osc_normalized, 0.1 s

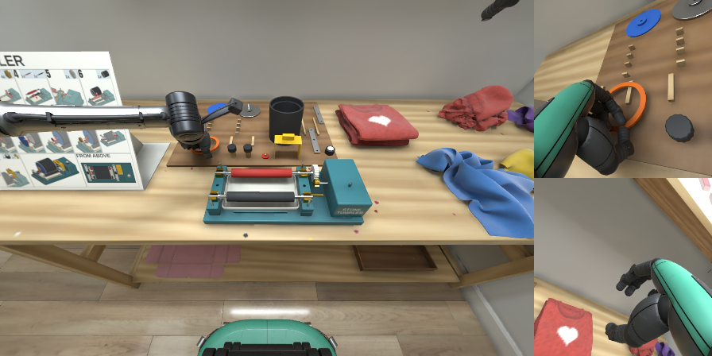R 572 -322 353, 49 -8 -87, 85 -16 50, 48, tips 15 15 125, 24 78 126, 6 79 126, -10 40 66, -21 39 59. L 597 178 20, 9 -3 -100, -86 -51 -7, 0, tips 17 -36 106, 19 -53 108, 6 -44 66, -10 -41 59, -21 -40 53. Base. Head 0 34. Camera 201 0 373, 65 0 -76, 0 -100 0

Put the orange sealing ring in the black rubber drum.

[0.000, 0.000, 0.000, 0.000, 0.000, 0.000, 0.00, 0.000, 0.000, 0.000, 0.000, 0.000, 0.000, 0.000, 0.000, 0.000, 0.000, 0.000, 0.000, 0.000, 0.000, 0.000, 0.002, 0.001, 0.040, 0.000, 0.000, 0.000, 0.99, 0.000, 0.000, 0.000, 0.000, 0.000, 0.000, 0.000, 0.000, 0.000, 0.000, 0.000, 0.000, 0.000, 0.000, 0.000, 0.000, 0.000, 0.000, 0.000, 0.000]
